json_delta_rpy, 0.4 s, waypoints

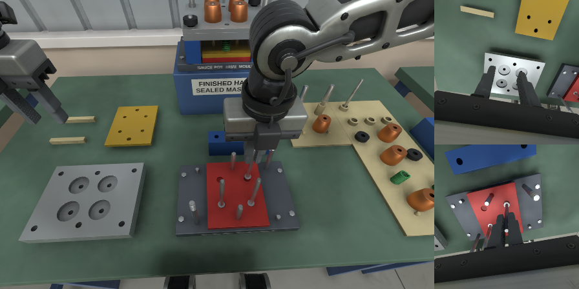R 328 -66 112, 0 0 -100, 5 -100 0, 7. L 370 300 173, 0 0 -100, 0 -100 0, 39. Base. Head 0 52. Camera 115 0 418, 62 0 -79, 0 -100 0

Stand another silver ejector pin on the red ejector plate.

{"right": {"position": {"x": 0.8, "y": 0.0, "z": -4.5}, "grip": 0.00}, "left": {"position": {"x": -0.2, "y": 0.2, "z": 0.1}}, "head": {"pan": -0.1, "tilt": 0.0}}
